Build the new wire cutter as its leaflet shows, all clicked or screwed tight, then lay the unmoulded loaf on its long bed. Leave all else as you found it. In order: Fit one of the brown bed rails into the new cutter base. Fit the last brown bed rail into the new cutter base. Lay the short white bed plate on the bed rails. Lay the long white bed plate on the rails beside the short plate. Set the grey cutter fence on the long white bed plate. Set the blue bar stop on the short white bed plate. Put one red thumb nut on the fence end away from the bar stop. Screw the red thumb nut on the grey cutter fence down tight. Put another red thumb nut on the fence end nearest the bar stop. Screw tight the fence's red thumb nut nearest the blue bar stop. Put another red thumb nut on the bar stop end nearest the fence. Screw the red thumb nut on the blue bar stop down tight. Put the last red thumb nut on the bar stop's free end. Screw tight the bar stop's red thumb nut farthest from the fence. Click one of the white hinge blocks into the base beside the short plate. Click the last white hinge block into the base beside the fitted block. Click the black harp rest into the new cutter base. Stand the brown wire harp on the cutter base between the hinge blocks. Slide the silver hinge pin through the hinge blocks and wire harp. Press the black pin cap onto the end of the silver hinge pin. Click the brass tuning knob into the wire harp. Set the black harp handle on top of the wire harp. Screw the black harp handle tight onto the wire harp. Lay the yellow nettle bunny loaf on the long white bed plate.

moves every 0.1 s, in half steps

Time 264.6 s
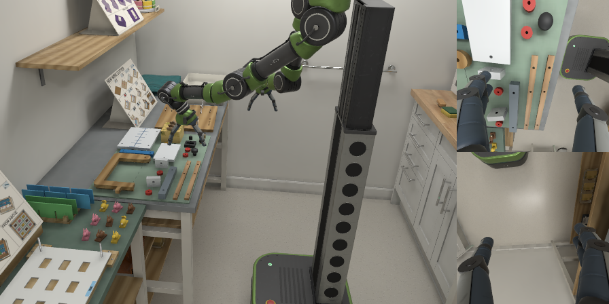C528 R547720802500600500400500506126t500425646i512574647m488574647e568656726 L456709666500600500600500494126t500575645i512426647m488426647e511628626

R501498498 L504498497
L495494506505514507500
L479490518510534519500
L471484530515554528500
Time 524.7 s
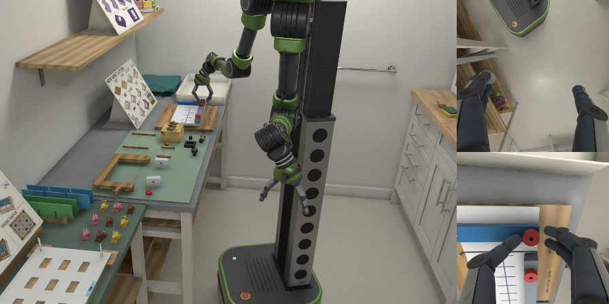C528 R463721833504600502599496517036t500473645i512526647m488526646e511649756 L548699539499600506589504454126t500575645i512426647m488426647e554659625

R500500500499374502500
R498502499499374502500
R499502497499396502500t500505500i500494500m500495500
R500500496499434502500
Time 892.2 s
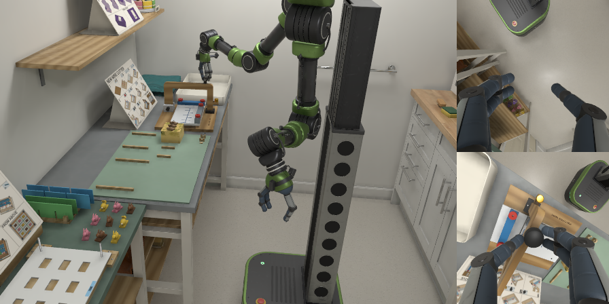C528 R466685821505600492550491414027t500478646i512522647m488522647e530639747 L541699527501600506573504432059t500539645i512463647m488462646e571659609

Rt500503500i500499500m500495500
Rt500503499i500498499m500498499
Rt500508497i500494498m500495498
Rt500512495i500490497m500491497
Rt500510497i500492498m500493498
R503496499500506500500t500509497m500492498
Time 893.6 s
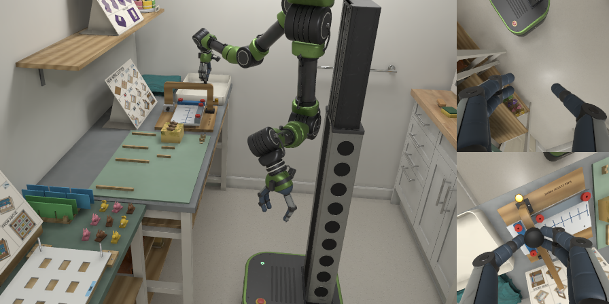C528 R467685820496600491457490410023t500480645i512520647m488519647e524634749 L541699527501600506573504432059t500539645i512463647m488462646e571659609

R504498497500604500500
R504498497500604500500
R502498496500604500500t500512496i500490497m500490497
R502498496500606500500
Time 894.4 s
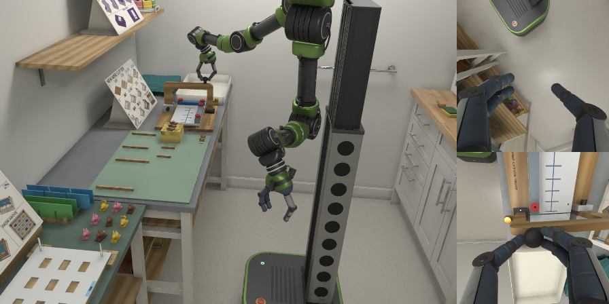C528 R467685820490600501400490500024t500479645i512520647m488519647e516619758 L541699527501600506573504432059t500539645i512463647m488462646e571659609

Rt500498500i500502500m500502500
Rt500497500i500504500m500504500
Rt500496500i500505500m500505500
Rt500494500i500505500m500506500
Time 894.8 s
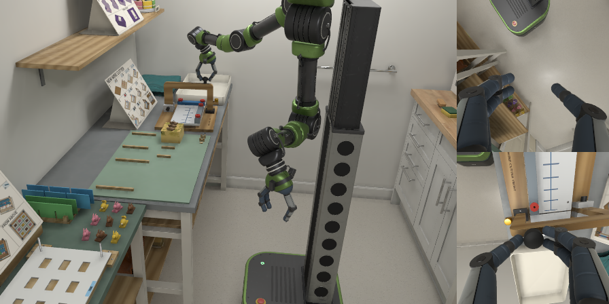C528 R467685820490600501401490504032t500475645i512524647m488524647e515618759 L541699527501600506573504432059t500539645i512463647m488462646e571659609

Rt500496500
hold
hold
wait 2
R503498499500452500500
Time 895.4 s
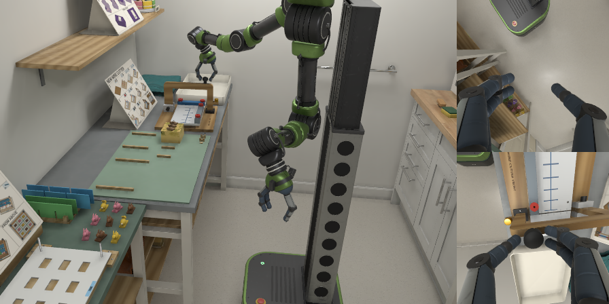C528 R467685820490600501401490503038t500472645i512527647m488527647e516618759 L541699527501600506573504432059t500539645i512463647m488462646e571659609

R502496501500406500500
R502496501500370500500
R503496499500358500500
R503496499501354498500
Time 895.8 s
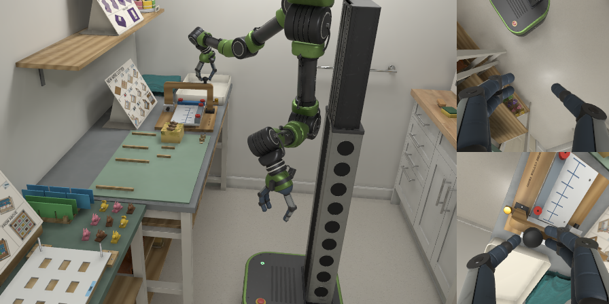C528 R467685820491599494417489445038t500472645i512527647m488527647e519627754 L541699527501600506573504432059t500539645i512463647m488462646e571659609

R503498499503352499500
R501498498503352499500
R501498498503354499500
R500496500502354501500
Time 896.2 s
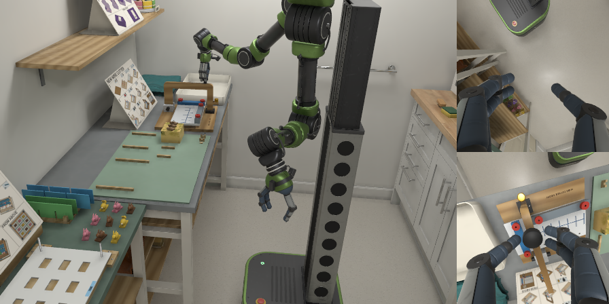C528 R467685820499599489488489401038t500472645i512527647m488527647e526636748 L541699527501600506573504432059t500539645i512463647m488462646e571659609

R500496500502362501500t500504500i500495500m500495500
R502496501504400502500t500505500m500494500
Rt500505500i500495500m500494500
Rt500505500i500495500m500494500
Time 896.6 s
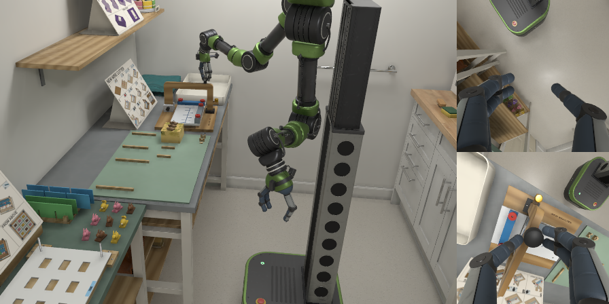C528 R466685820505600491548490413029t500476645i512523647m488522647e530639747 L541699527501600506573504432059t500539645i512463647m488462646e571659609

R503498499t500505500i500495500m500494500
Rt500502500i500495500m500494500
Rt500503499i500497499m500497499
Rt500508497i500494498m500494497
Rt500513495i500491496m500491496
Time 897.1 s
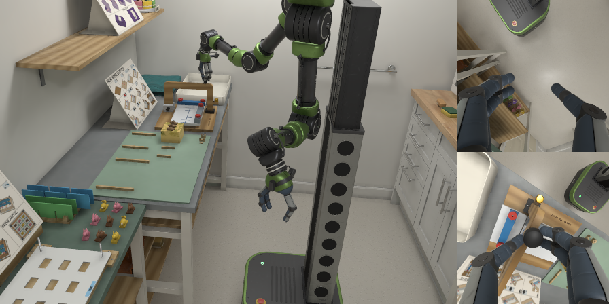C528 R466685821505600492550490414023t500479645i512520647m488519647e531639747 L541699527501600506573504432059t500539645i512463647m488462646e571659609

Rt500513495m500490496
R501498498500504500500t500513496i500490497
R504498497500532500500m500490497
R504498497500566500500
R505498498500592500500
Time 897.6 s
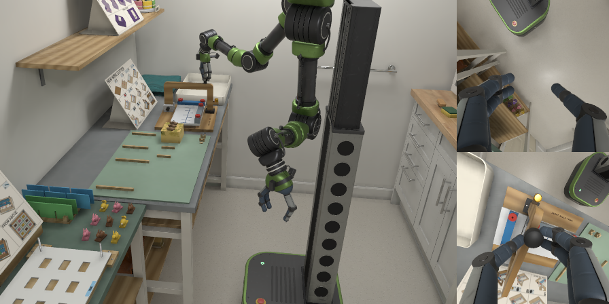C528 R466685821504600491536490407022t500479645i512519647m488519647e530639747 L541699527501600506573504432059t500539645i512463647m488462646e571659609

R505498498500602500500
R505498498500604500500
R505498498500604500500
R505498498501604498500
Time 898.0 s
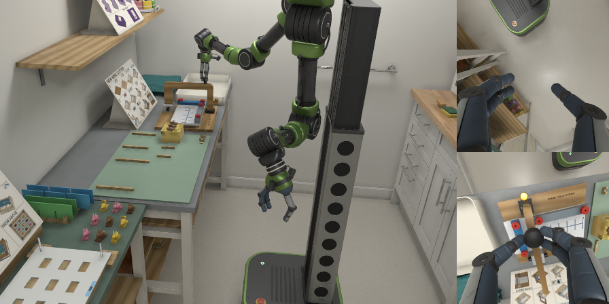C528 R467685820497599490478489403022t500480645i512520647m488519647e526635748 L541699527501600506573504432059t500539645i512463647m488462646e571659609

R504498497501606498500
R504498497501606498500
R504500497500606500500
R504500497500604500500
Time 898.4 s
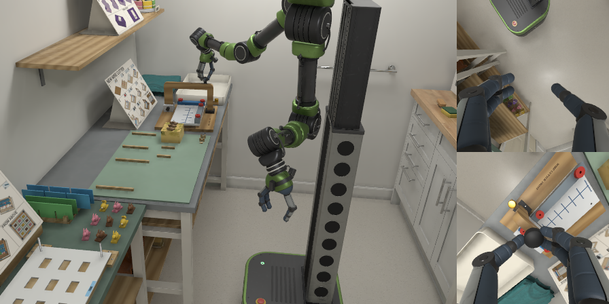C528 R467685820493599493426490433022t500480645i512520647m488519647e520629752 L541699527501600506573504432059t500539645i512463647m488462646e571659609

R504500497500604500500
R502498496500604500500
R502498496501600498500t500509497i500492497m500492497
R502498496501572498500t500503499i500497499m500497499
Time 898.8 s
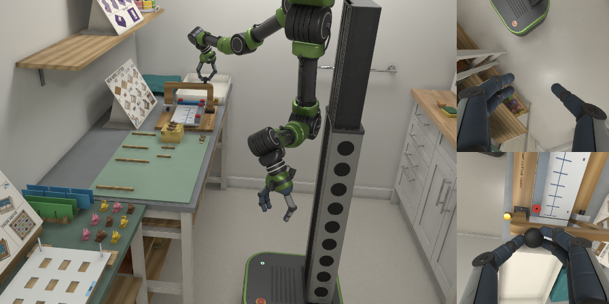C528 R467685820490599499401490487022t500480645i512520647m488519647e516620758 L541699527501600506573504432059t500539645i512463647m488462646e571659609

Rt500499500i500501500m500501500
Rt500498500i500502500m500502500
Rt500497500i500504500m500504500
Rt500496500i500505500m500504500
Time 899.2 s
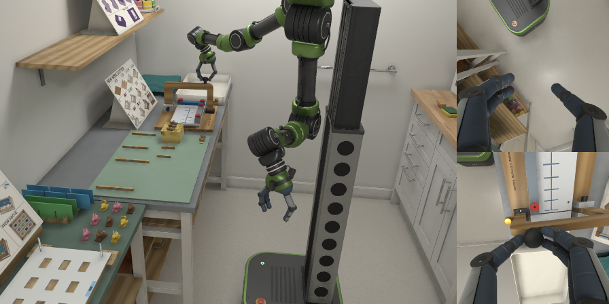C528 R467685820491600501400491504027t500477645i512522647m488521647e515617759 L541699527501600506573504432059t500539645i512463647m488462646e571659609

R504498497499500502500t500494500i500506500m500506500
Rt500497500i500504500
Rt500498500
hold
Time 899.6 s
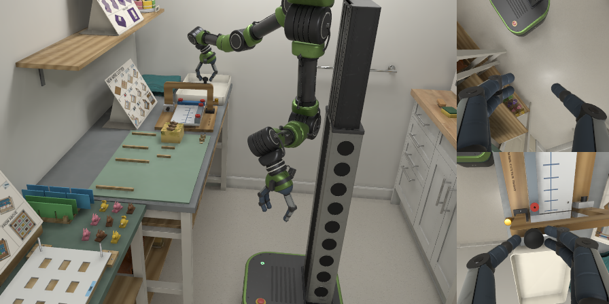C528 R467685820490600500401490504037t500472645i512527647m488526647e516618759 L541699527501600506573504432059t500539645i512463647m488462646e571659609

R501498498500492500500
R501496498500452500500
R500496500500408500500
R500496500500374500500
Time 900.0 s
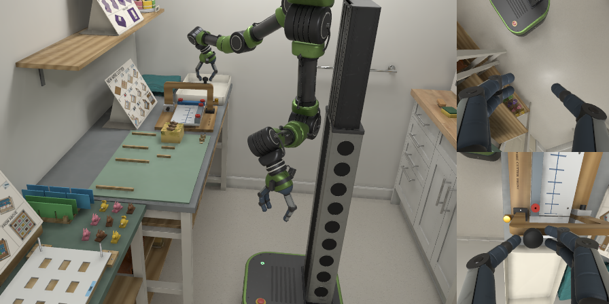C528 R467685820490599498402490481038t500472645i512527647m488527647e516621757 L541699527501600506573504432059t500539645i512463647m488462646e571659609

R500496500502358501500
R503496499503354499500
R503496499503352499500
R503496499503354499500
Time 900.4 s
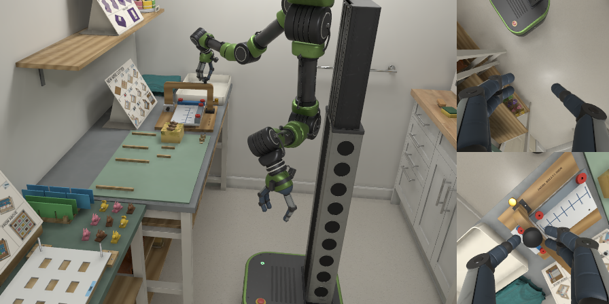C528 R467685820495599491448489415038t500472645i512527647m488527647e522632750 L541699527501600506573504432059t500539645i512463647m488462646e571659609

R503498499502354501500
R501498498502354501500
R500498500504360502500t500504500i500496500m500495500
R502496501504400502500i500495500
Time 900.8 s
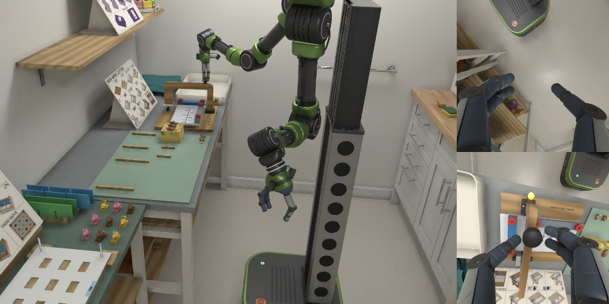C528 R466685820503599489529489405037t500473645i512527647m488526647e529638747 L541699527501600506573504432059t500539645i512463647m488462646e571659609

R502496501504446502500t500504500i500495500m500495500
R503498499t500504500i500495500m500495500
Rt500504500i500495500m500495500
Rt500504500i500495500m500495500
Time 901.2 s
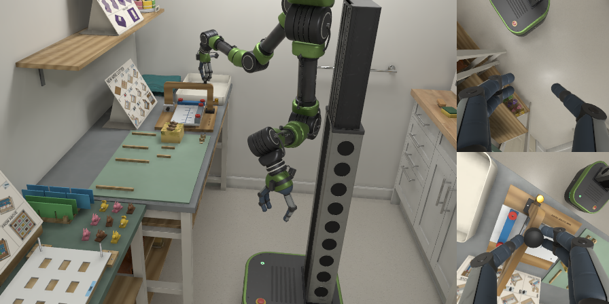C528 R466685821505600492550491414026t500478645i512521647m488520647e531639747 L541699527501600506573504432059t500539645i512463647m488462646e571659609

Rt500501499i500498499m500498499
Rt500506498i500495498m500495498
Rt500511496i500492497m500492497
Rt500513496i500491497m500491497
R501498498500506500500i500490497m500490497
R504498497500534500500
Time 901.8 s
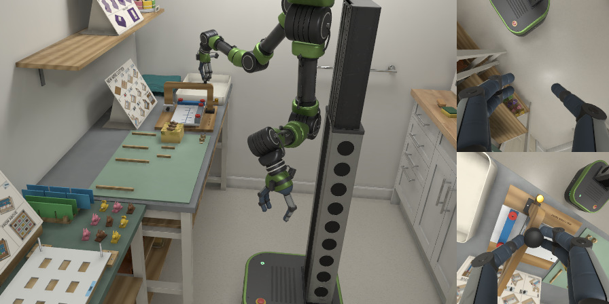C528 R466685821505600492548490413023t500480645i512520646m488519646e531639747 L541699527501600506573504432059t500539645i512463647m488462646e571659609

R504498497500566500500
R505498498500590500500
R505498498500600500500
R505498498500604500500
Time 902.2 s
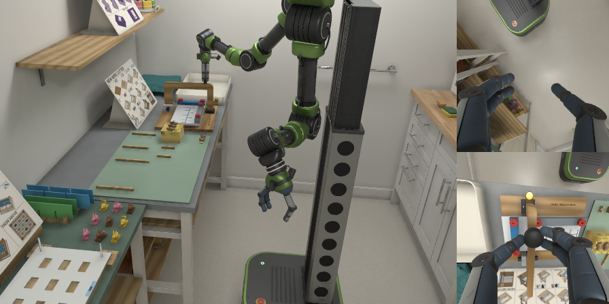C528 R467685820500599490501490401023t500479645i512519646m488519646e528638747 L541699527501600506573504432059t500539645i512463647m488462646e571659609

R505498498500606500500
R505498498501606498500
R504498497501606498500
R504498497501604498500
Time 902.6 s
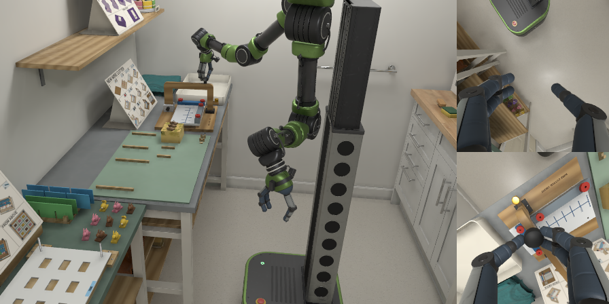C528 R467685820494599492443490418023t500480645i512520646m488519646e523632750 L541699527501600506573504432059t500539645i512463647m488462646e571659609

R504498497500604500500
R504498497500604500500
R504498497500606500500
R502498496500606500500
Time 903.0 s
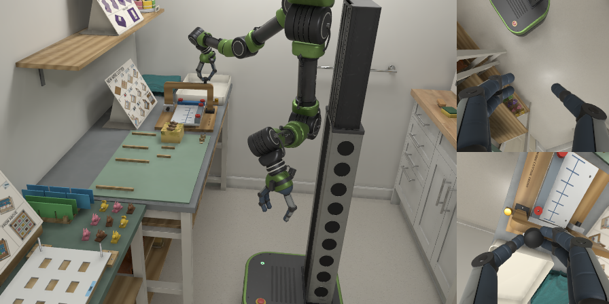C528 R467685820490599497407490466023t500479645i512519646m488519646e518625755 L541699527501600506573504432059t500539645i512463647m488462646e571659609

R503498495500600500500t500508498i500493498m500493498
R503498495501570498500t500503499i500498499m500497499
R502498496498538499500t500499500i500501500m500501500
Rt500498500i500502500m500502500
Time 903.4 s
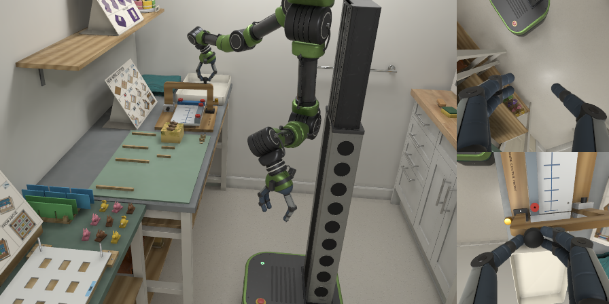C528 R467685820491600500400491503025t500478645i512520646m488520647e515618759 L541699527501600506573504432059t500539645i512463647m488462646e571659609

Rt500497500i500503500m500503500
R503498499t500496500i500505500m500504500
Rt500494500i500505500m500506500
Rt500497500i500504500
